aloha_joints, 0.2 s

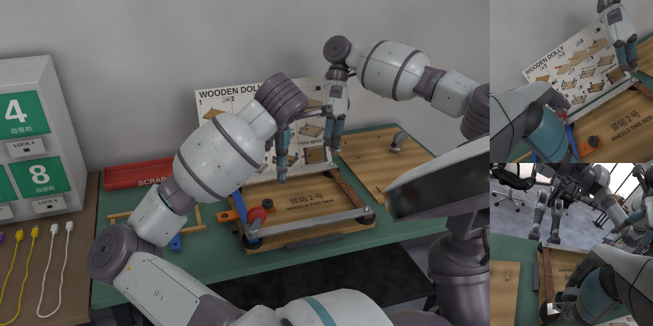R joints 134 26 -94 56 130 -109 -110, 835 -157 150, 0 -1 -100, -83 55 -1, 21, tips 22 35 153, 29 77 155, 6 77 155. L joints 107 33 -45 122 52 -115 62, 688 86 212, 0 0 -100, -100 0 0, 119, tips 21 14 152, 30 -130 154, 6 -130 154. Torso joints 274. Base. Camera -89 341 771, 80 -19 -57, -25 -97 -3
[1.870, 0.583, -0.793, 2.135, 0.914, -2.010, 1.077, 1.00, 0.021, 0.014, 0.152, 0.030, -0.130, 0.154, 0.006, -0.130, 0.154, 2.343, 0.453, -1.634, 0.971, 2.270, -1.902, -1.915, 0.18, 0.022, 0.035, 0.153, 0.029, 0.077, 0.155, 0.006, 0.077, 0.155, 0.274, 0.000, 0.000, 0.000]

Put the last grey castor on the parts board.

[1.865, 0.584, -0.795, 2.137, 0.911, -2.007, 1.078, 1.00, 0.021, 0.014, 0.152, 0.030, -0.130, 0.154, 0.006, -0.130, 0.154, 2.352, 0.506, -1.632, 1.007, 2.308, -1.820, -1.777, 0.05, 0.023, 0.063, 0.144, 0.029, 0.058, 0.148, 0.006, 0.067, 0.151, 0.277, 0.000, 0.000, 0.000]
